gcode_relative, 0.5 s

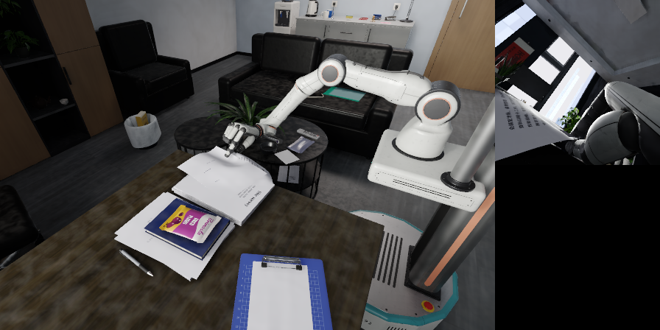R 715 281 792, 16 87 -46, 11 45 89, 0, tips 21 54 178, 23 74 179, 9 62 93, -14 58 83, -30 58 75. Camera 173 1021 1416, 42 -68 -60, -86 -51 -1

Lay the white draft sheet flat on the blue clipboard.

G91 G1 X-1.0 Y10.0 Z10.3 A0.2 B0.1 C0.2 S0.0
M100 (middle) 0.0 1.7 -2.3
M100 (ring) -0.4 2.0 -1.4
M100 (little) -0.3 0.4 -1.1
